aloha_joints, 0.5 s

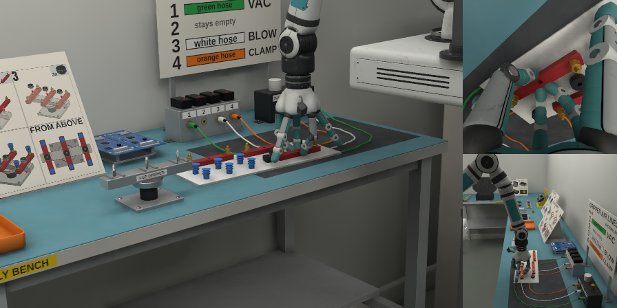R joints -1 43 121 0 16 8, 478 9 900, -1 0 -100, 99 -11 -1, 16, tips 0 -16 146, 100 -32 140, 8 14 146, -8 14 146, -100 -32 140. Torso joints 833. Camera -722 1301 1399, 71 -64 -28, -67 -74 -3
[-0.020, 0.755, 2.108, -0.006, 0.286, 0.133, 0.10, 0.000, -0.016, 0.146, 0.100, -0.032, 0.140, 0.008, 0.014, 0.146, -0.008, 0.014, 0.146, -0.100, -0.032, 0.140, 0.833]

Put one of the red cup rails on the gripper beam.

[-0.043, 0.617, 2.150, -0.007, 0.381, 0.138, 0.01, 0.000, 0.004, 0.133, 0.100, -0.032, 0.140, 0.002, -0.005, 0.135, -0.002, -0.003, 0.136, -0.100, -0.032, 0.140, 0.833]
